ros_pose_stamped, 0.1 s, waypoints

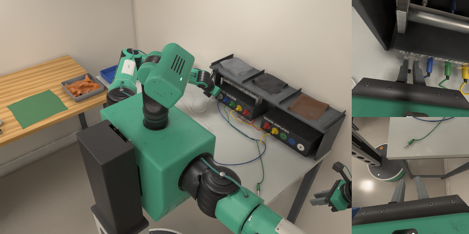R 442 -391 985, -10 59 -80, 99 15 -1, 26. L 719 352 891, 61 0 -79, 1 -100 1, 12. Base. Camera -343 -571 1891, 49 59 -64, 77 -64 0
right_pose: {position: {x: 0.4420, y: -0.3914, z: 0.9852}, orientation: {x: -0.620, y: -0.719, z: -0.201, w: 0.241}}
right_gripper: {position: 0.0256}
left_pose: {position: {x: 0.7188, y: 0.3517, z: 0.8907}, orientation: {x: 0.946, y: 0.004, z: 0.324, w: 0.003}}
left_gripper: {position: 0.0123}
base: {forward: 0.0000, left: 0.0000, turn_left: 0.000}

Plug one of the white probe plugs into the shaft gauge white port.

right_pose: {position: {x: 0.4434, y: -0.3916, z: 0.9840}, orientation: {x: -0.625, y: -0.716, z: -0.201, w: 0.240}}
left_pose: {position: {x: 0.7257, y: 0.3525, z: 0.8878}, orientation: {x: 0.943, y: 0.004, z: 0.332, w: 0.004}}
left_gripper: {position: 0.0000}
base: {forward: 0.0001, left: 0.0002, turn_left: 0.000}
